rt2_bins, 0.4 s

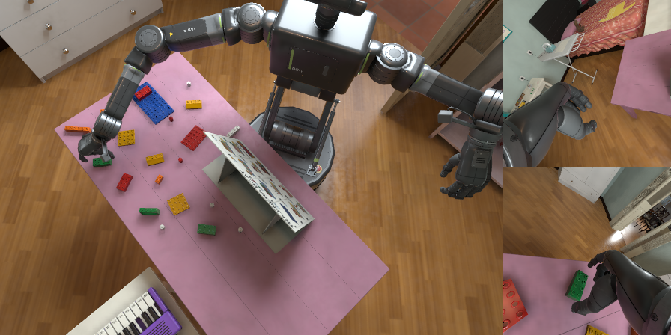R 548 -641 46, 0 0 -100, 49 -87 0, 56, tips 15 -2 124, 15 95 125, 6 43 74, -10 40 66, -22 39 59. L 390 428 408, 0 0 -100, -97 -25 0, 26, tips 15 -26 124, 21 -67 126, 4 -67 125, -12 -68 122, -28 -70 109. Base. Camera 835 32 1223, -35 -10 -93, -33 94 3

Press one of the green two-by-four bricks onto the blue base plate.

0 128 128 112 128 128 128 106 128 128 128 128 128 128 128 128 128 128 128 128 128 128 128 128 128 128 128 128 128 186 128 128 128 128 128 128 128 128 128 128 128 128 128 128 128 128 128 128
